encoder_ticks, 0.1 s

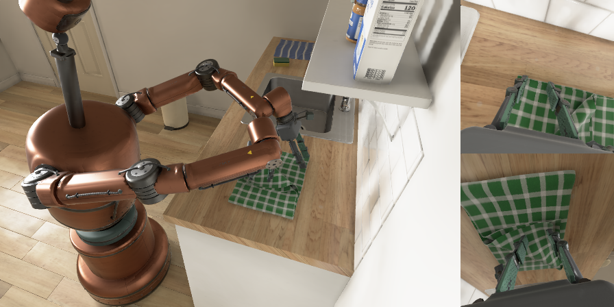R joints 119 20 -75 23 -67 96 113, 756 94 959, -4 29 -96, -99 -15 0, 49. L joints 117 59 -89 77 92 -68 -138, 890 245 949, 48 -3 -88, -5 -100 0, 50. Torso joints 179. Camera 895 -621 1721, -25 70 -67, 95 33 -1
3401,2278,1192,2312,1290,3139,3336,49,3378,2715,1031,2923,3090,1272,480,50,179

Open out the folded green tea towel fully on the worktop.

3396,2277,1191,2314,1290,3137,3336,49,3372,2716,1030,2927,3085,1278,484,50,179
